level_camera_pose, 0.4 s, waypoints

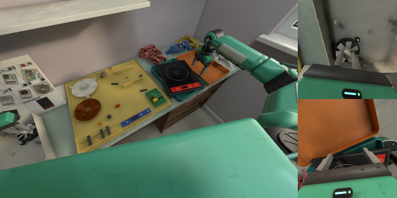R 349 473 575, 0 100 0, 26 0 -96, 100. L -636 503 144, 0 100 0, -87 0 -49, 26. Base. Camera 1359, 0 83 55, 100 0 0
R587618394500600500526500404100 L341626286500600500413500451026 B500500500

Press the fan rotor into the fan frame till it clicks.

L341626286500600500413500451000
